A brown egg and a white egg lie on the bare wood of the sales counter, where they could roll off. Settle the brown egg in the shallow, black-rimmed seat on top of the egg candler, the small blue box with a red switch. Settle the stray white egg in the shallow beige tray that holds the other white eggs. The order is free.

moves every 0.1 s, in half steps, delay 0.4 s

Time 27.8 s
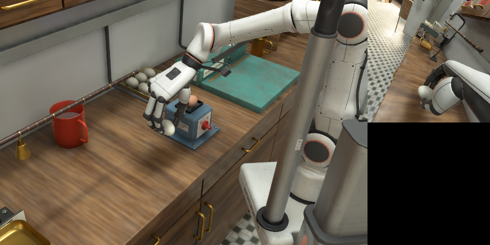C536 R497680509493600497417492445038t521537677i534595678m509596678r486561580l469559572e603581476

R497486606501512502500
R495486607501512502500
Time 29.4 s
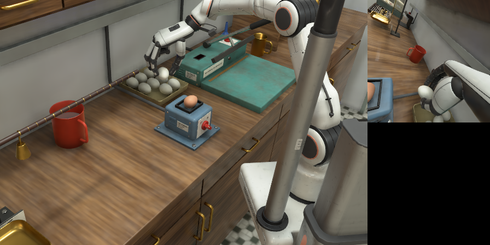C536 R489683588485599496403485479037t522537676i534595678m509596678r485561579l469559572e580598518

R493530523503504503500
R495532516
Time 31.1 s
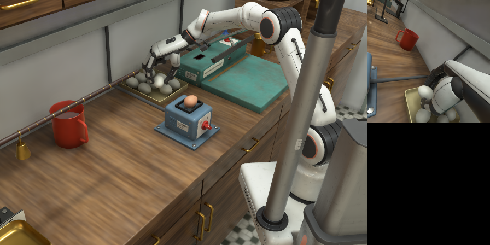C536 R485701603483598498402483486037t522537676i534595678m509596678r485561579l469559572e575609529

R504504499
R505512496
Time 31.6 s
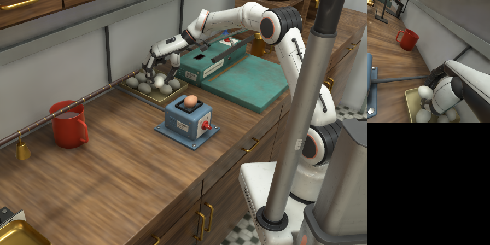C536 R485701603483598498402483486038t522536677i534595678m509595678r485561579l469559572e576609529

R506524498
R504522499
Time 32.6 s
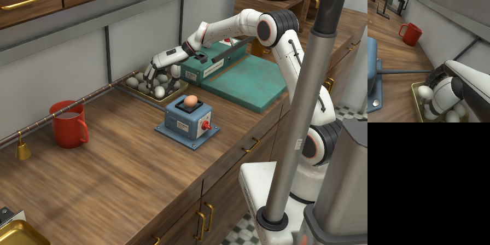C536 R486714603483599498402483486038t522536677i534595678m509595678r485561579l469559572e574613532

R504500499
hold
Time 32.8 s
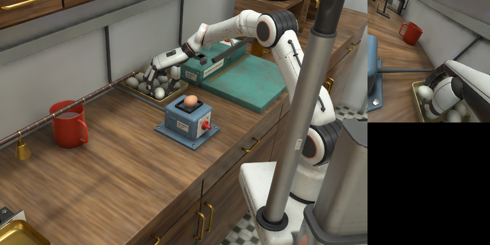C536 R486715603483599498402483486038t522536677i534595678m509595678r485561579l469559572e574613532

hold
R501502497
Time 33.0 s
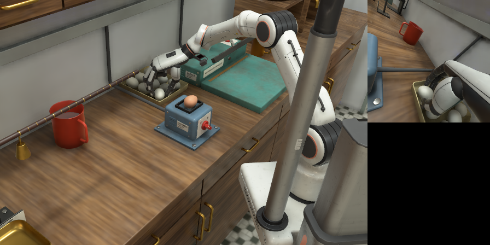C536 R486716603483598498402483486037t521536677i534595678m509595678r485561579l469559572e574613532

R501504497t501506499i500497499m500498499
Rt500502500i500499500m500499500
Rt500499500i500501500m500501500
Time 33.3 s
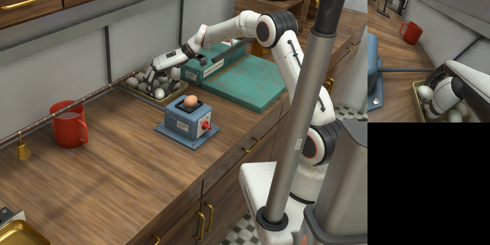C536 R486716603483598498402483486037t522536677i534595678m509595678r485561579l469559572e574613532

Rt500498500i500501500m500501500
Rt500498500i500502500m500502500
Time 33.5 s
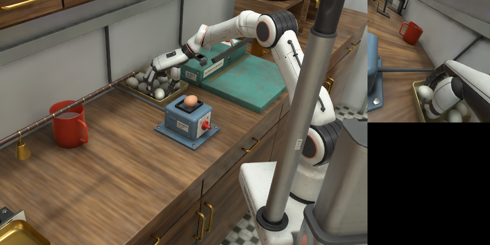C536 R486716603483598498402483486037t521536677i534595678m509595678r485561579l469559572e574613532

Rt500497500i500502500m500502500
Ri500502500m500502500
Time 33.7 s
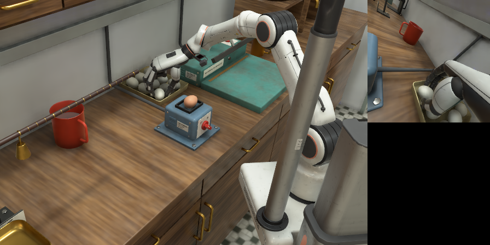C536 R486716602483598498402483486039t521536677i534596678m509596678r485561579l469559572e574613532

hold
hold
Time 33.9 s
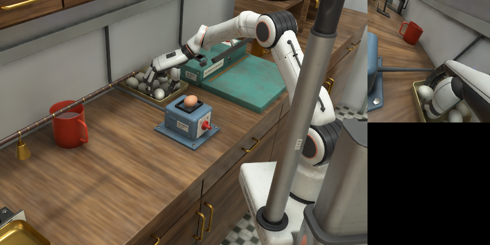C536 R486717602483598498402483486041t521535677i534596678m509597678r485561579l469559572e574613532

hold
hold
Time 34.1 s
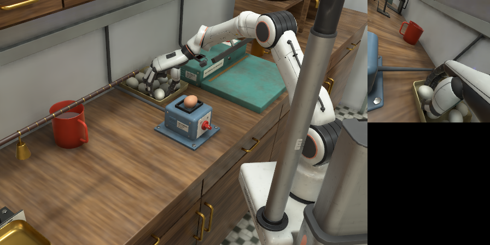C536 R486717602483598498402483486043t521534677i534598678m509598678r485561579l469559572e574613532

R502492499t501499500
R502484499r501500500l499500500
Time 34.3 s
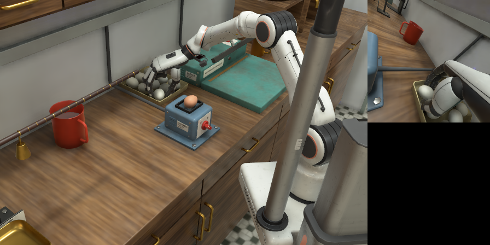C536 R486717602483598498402483486045t521533677i534599678m509599678r485561579l469559572e574613532

R504478499i500501500r501499501l500499501
R503474497r501498506l501497504
R503470497t499501500r500498505l502496506
R501466496t499499500i499502500m500502500r499498509l501498507
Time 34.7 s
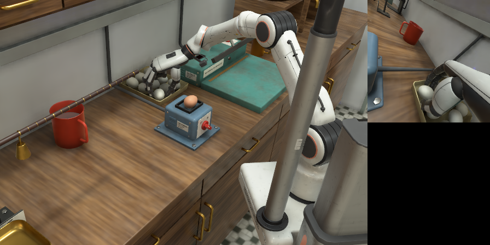C536 R486715603483598498402483486045t522532677i534599678m509599678r486561579l468559572e574613532

R501462496
R501458497t500498500i500502500m500503500r499500505l501500503
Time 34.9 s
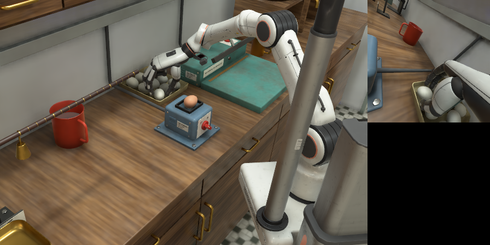C536 R486713602483598498402483486046t522532677i534599678m509599678r486560581l468558574e574612531

R504454499t500494500i500506500m500507500r500500503l501500502
R508454498t500494500m500506500r500500503l501500502
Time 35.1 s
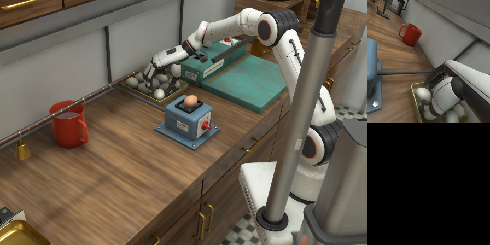C536 R486710602483598498402483486046t521533677i534600678m509600678r486558586l469555578e575610530

R509456495l501500503
R509462495r500499502
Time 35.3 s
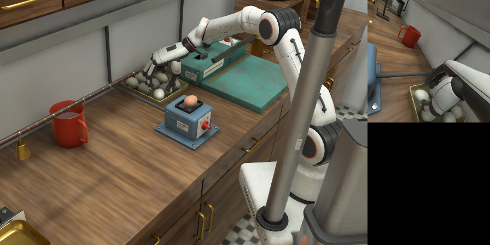C536 R486706602483598498402483486048t521532677i533601678m509601678r486558589l469556580e576609529

R507470496
R507474496l500500501
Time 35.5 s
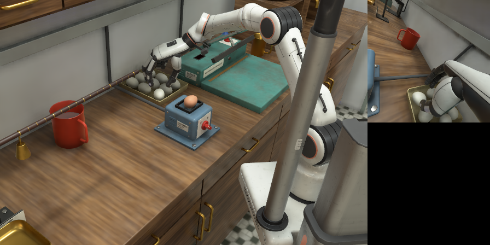C536 R486700602483598498402483486057t521528677i534606678m509606678r486558592l470555582e576607528

hold
R503496497
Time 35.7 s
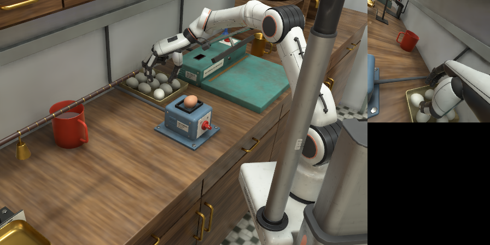C536 R487696601483598498402483486060t521526677i533607678m509607678r486558593l470555584e577606526

hold
hold
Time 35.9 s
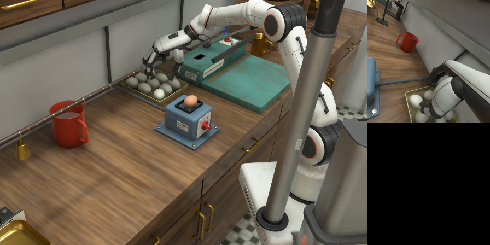C536 R487694601483598498402483486060t521526677i533607678m509607678r486557594l470555584e578605526

R503488497t500498500i500503500m500502500
R503478495t500492500i500508500m500508500
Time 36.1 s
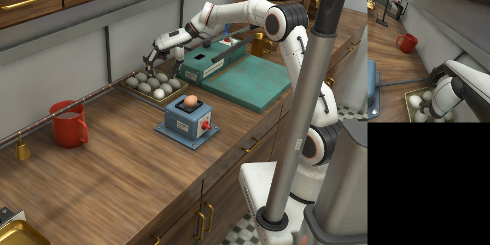C536 R488693601483598498402483486060t521526677i533607678m509607678r486557594l470555585e578605526

R506468494t500487500i500513500m500513500
R510464492t500483500i500516500m500517500
